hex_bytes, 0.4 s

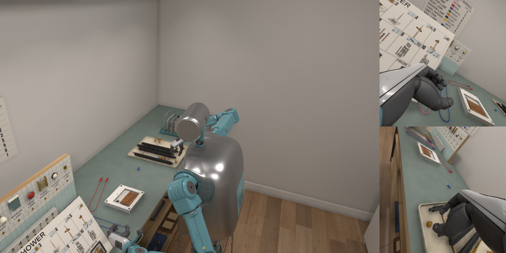R -33 1056 1616, 0 100 0, -94 0 -35, 15, tips 15 26 124, 15 69 126, 6 43 74. L -260 1014 926, -4 26 96, 100 0 4, 31, tips 15 -23 125, 21 -70 125, 4 -70 125. Base. Camera 1125, 3 46 89, 100 -6 0

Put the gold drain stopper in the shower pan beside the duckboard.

8018008D8800800800D74800800800800800800800800800800800800800800800AD0800800800800800800800800800800800800
